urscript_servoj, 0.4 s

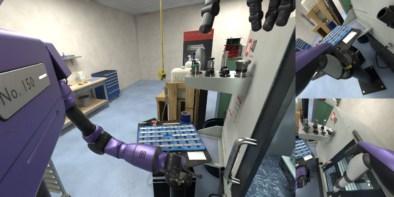R joints 132 27 -89 101 -86 92 -106, 658 -91 950, 0 0 -100, 100 0 0, 168, tips 26 -19 216, 37 182 218, 7 183 219, -22 184 213, -49 181 180. L joints 19 6 -45 83 -20 -94 95, 674 173 39, 1 -1 -100, -60 -80 0, 11, tips 26 -62 218, 41 -99 220, 11 -100 219, -17 -71 103, -38 -71 93. Torso joints 735. Camera 289 -382 911, 31 88 -37, 93 -36 -7
servoj([2.2994, 0.4737, -1.5476, 1.7635, -1.5025, 1.6141, -1.8492]) # right
rq_move(0) # right
set_thumb([0.026, -0.019, 0.216]) # right
set_index([0.037, 0.182, 0.218]) # right
set_middle([0.007, 0.183, 0.219]) # right
set_ring([-0.022, 0.184, 0.213]) # right
set_little([-0.049, 0.181, 0.180]) # right
servoj([0.3237, 0.1041, -0.7937, 1.4400, -0.3539, -1.6481, 1.6616]) # left
rq_move(238) # left
set_thumb([0.026, -0.062, 0.218]) # left
set_index([0.041, -0.099, 0.220]) # left
set_middle([0.011, -0.100, 0.219]) # left
set_ring([-0.017, -0.071, 0.103]) # left
set_little([-0.038, -0.071, 0.093]) # left
set_torso([0.735])

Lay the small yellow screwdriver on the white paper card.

servoj([2.2989, 0.4729, -1.5480, 1.7626, -1.5028, 1.6139, -1.8496]) # right
servoj([0.3405, 0.1192, -0.7790, 1.4868, -0.3363, -1.6718, 1.6079]) # left
rq_move(255) # left
set_thumb([0.027, -0.074, 0.214]) # left
set_index([0.040, -0.093, 0.217]) # left
set_middle([0.011, -0.095, 0.217]) # left
set_ring([-0.018, -0.073, 0.099]) # left
set_little([-0.038, -0.074, 0.089]) # left
